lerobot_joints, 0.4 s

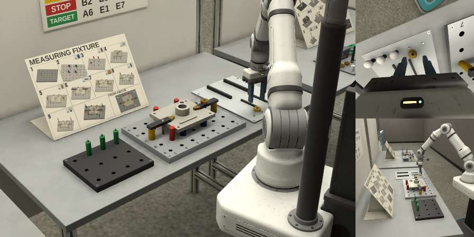R joints 56 37 102 0 41 -27, 359 -448 67, 0 1 -100, 49 87 1, 42. Torso joints 535. Camera -390 1185 949, 49 -72 -48, -83 -56 0
{"j1.pos": 56.4, "j2.pos": 36.5, "j3.pos": 102.4, "j4.pos": 0.4, "j5.pos": 41.5, "j6.pos": -27.4, "grip.pos": 38, "t1.pos": 535.3}

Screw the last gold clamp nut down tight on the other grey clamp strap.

{"j1.pos": 57.2, "j2.pos": 38.5, "j3.pos": 102.4, "j4.pos": 0.2, "j5.pos": 39.3, "j6.pos": -42.6, "grip.pos": 38, "t1.pos": 535.3}
